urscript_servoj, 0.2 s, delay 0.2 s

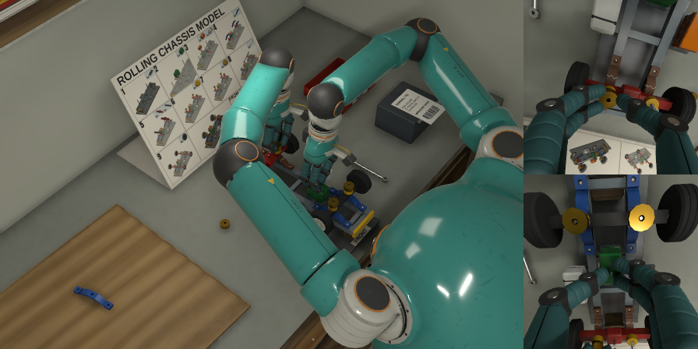R joints 118 53 -72 118 104 -90 -3, 390 -52 110, 1 1 -100, -8 100 1, 4, tips 0 -11 145, 12 10 147, -12 10 147. L joints 130 27 -88 66 -69 87 173, 531 -69 119, 0 0 -100, -29 96 0, 12, tips 0 15 144, 12 -14 146, -12 -16 146. Torso joints 407. Base. Camera -257 808 1315, 46 -49 -74, -73 -68 -1
servoj([2.0561, 0.9260, -1.2486, 2.0678, 1.8067, -1.5793, -0.0446]) # right
rq_move(246) # right
set_thumb([0.000, -0.011, 0.145]) # right
set_index([0.012, 0.010, 0.147]) # right
set_middle([-0.012, 0.010, 0.147]) # right
servoj([2.2739, 0.4632, -1.5373, 1.1596, -1.2055, 1.5099, 3.0137]) # left
rq_move(230) # left
set_thumb([0.000, 0.015, 0.144]) # left
set_index([0.012, -0.014, 0.146]) # left
set_middle([-0.012, -0.016, 0.146]) # left
set_torso([0.407])
set_base([0.000, 0.000, 0.0000])

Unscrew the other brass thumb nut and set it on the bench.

servoj([2.0388, 0.9246, -1.2629, 2.0751, 1.7869, -1.5670, -0.0440]) # right
rq_move(233) # right
set_thumb([0.000, -0.015, 0.148]) # right
set_index([0.012, 0.015, 0.149]) # right
servoj([2.2767, 0.4608, -1.5050, 1.1353, -1.2182, 1.5461, 2.7535]) # left
rq_move(208) # left
set_thumb([0.000, 0.021, 0.144]) # left
set_index([0.012, -0.021, 0.146]) # left
set_middle([-0.012, -0.021, 0.146]) # left
set_base([0.000, 0.000, 0.0004])
